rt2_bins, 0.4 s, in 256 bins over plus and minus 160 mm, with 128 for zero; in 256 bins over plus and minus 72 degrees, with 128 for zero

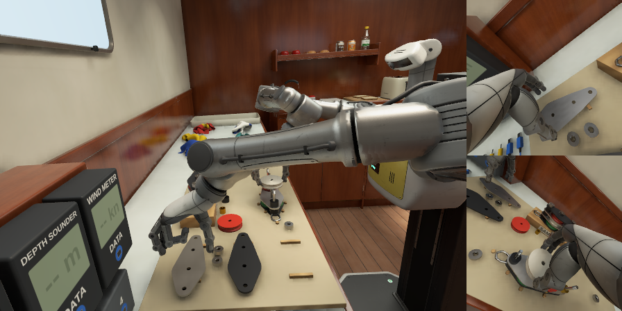R 502 45 923, 0 0 -100, 100 0 0, 63, tips 12 10 134, 26 89 136, 6 89 135, -11 47 60. L 724 324 898, 3 0 -100, -100 0 -3, 88, tips 10 1 134, 26 -103 136, 7 -103 136, -11 -43 71. Base. Camera 593 818 1269, 3 -95 -32, -100 -1 -6

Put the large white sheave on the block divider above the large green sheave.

0 128 128 95 128 128 128 136 128 128 128 128 128 128 128 128 128 128 128 128 128 128 128 128 128 128 38 128 128 128 128 128 128 128 128 128 128 128 128 128 128 128
